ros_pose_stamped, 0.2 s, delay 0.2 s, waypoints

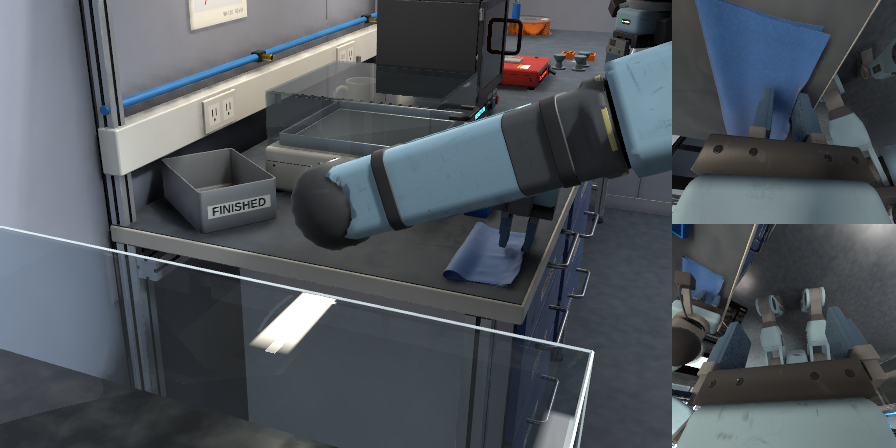R 511 -20 249, 0 0 -100, 0 -100 0, 94. L 473 213 25, 5 5 -100, -67 -74 -7, 25. Camera -410 851 499, 86 -33 -39, -36 -93 0
right_pose: {position: {x: 0.5106, y: -0.0195, z: 0.2494}, orientation: {x: 1.000, y: 0.000, z: 0.000, w: 0.000}}
right_gripper: {position: 0.0940}
left_pose: {position: {x: 0.4727, y: 0.2132, z: 0.0246}, orientation: {x: -0.932, y: 0.360, z: -0.014, w: 0.033}}
left_gripper: {position: 0.0255}

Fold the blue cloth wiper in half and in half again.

right_pose: {position: {x: 0.5107, y: -0.0198, z: 0.2493}, orientation: {x: 1.000, y: 0.000, z: 0.000, w: 0.000}}
left_pose: {position: {x: 0.4571, y: 0.1809, z: 0.0315}, orientation: {x: -0.932, y: 0.361, z: -0.012, w: 0.028}}
left_gripper: {position: 0.0295}
